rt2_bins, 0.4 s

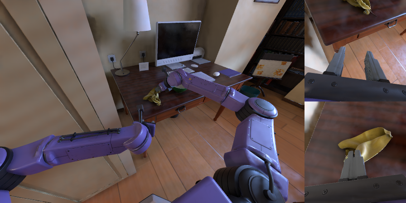R 640 -337 112, 69 18 -70, 30 -95 5, 2. L 430 -165 78, 62 -45 -64, -59 -81 0, 44. Camera 126 -38 505, 68 -34 -65, -45 -89 0

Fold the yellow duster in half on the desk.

0 109 93 105 131 132 111 255 128 128 128 128 128 128 136
